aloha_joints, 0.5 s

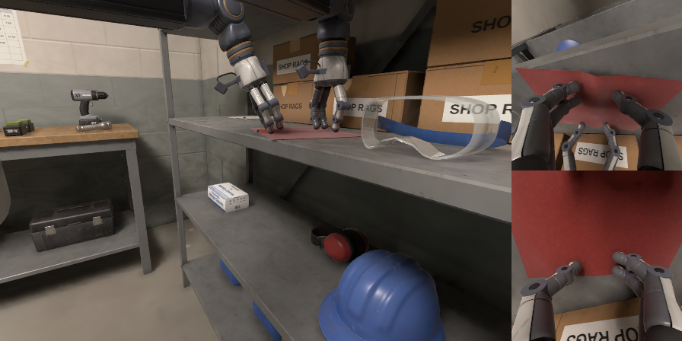R joints 25 94 268 0 -93 -55, 674 -461 967, 1 0 -100, 86 51 1, 44, tips 0 -31 145, 12 31 146, -12 30 147. L joints -37 92 261 15 -74 -119, 617 -333 969, 10 -38 -92, 90 42 -8, 45, tips 0 31 145, 12 -31 147, -12 -30 147. Torso joints 660. Camera 40 -444 1018, 94 24 -26, 24 -97 -1
[-0.647, 1.607, 0.261, 0.258, -1.294, -2.075, 0.36, 0.000, 0.031, 0.145, 0.012, -0.031, 0.147, -0.012, -0.030, 0.147, 0.438, 1.632, 0.268, 0.004, -1.626, -0.968, 0.35, 0.000, -0.031, 0.145, 0.012, 0.031, 0.146, -0.012, 0.030, 0.147, 0.660]

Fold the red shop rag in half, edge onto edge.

[-0.644, 1.601, 0.262, 0.268, -1.299, -2.076, 0.18, 0.000, 0.018, 0.142, 0.012, -0.021, 0.145, -0.012, -0.020, 0.144, 0.437, 1.629, 0.270, 0.002, -1.629, -0.968, 0.18, 0.000, -0.018, 0.142, 0.012, 0.020, 0.144, -0.012, 0.019, 0.144, 0.659]
